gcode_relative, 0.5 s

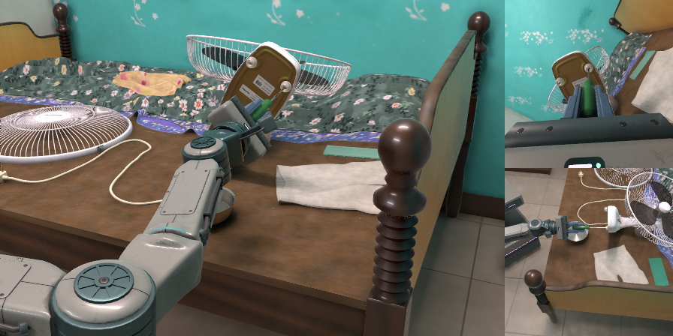R 726 276 710, 67 73 11, 48 -33 -81, 20. Camera 390 -649 1007, 30 87 -39, 94 -33 -2

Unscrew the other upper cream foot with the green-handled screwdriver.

G91 G1 X-3.0 Y2.7 Z3.6 A-46.8 B-40.9 C9.8 S0.0
